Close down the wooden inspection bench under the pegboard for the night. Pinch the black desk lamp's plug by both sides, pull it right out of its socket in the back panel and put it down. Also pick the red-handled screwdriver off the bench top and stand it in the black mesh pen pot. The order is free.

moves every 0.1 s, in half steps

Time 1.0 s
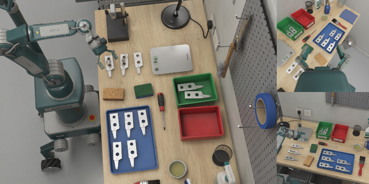C565 R453872454556551435432485429070

R604526571498470502500
R604526571500472502500
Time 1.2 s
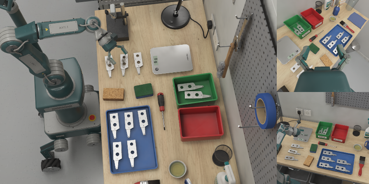C565 R465875462562551441440483422070

R602526572500474502500
R602528572500474502500
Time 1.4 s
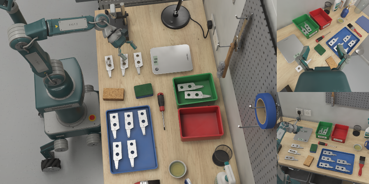C565 R476878470567552447447483417070

R603530574502474500500
R600530572504476498500
